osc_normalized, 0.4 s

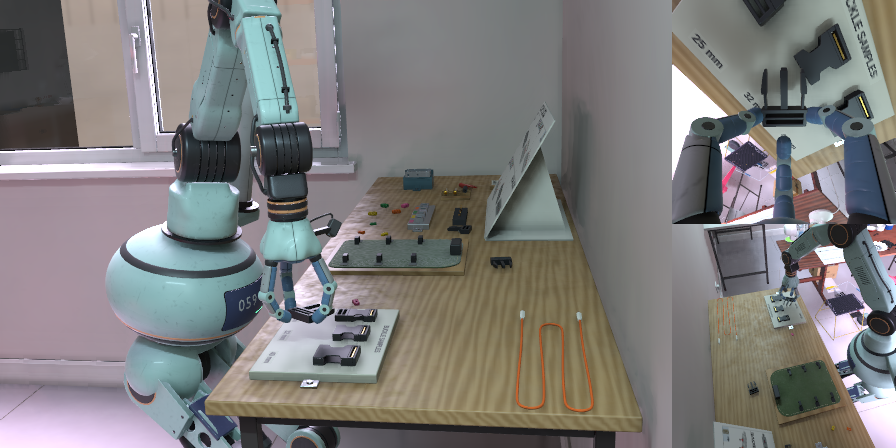R 352 -326 64, 0 0 -100, 67 -74 0, 41, tips 0 -34 146, 30 17 146, -15 9 141. Base. Camera 989 -1335 482, -47 85 -23, 88 47 -5

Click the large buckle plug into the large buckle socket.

[-0.002, -0.032, -0.006, 0.002, -0.001, -0.053, 0.63, 0.000, 0.000, 0.000, 0.000, 0.000, 0.000, 0.000, 0.000, 0.000, 0.000, 0.000, 0.000]
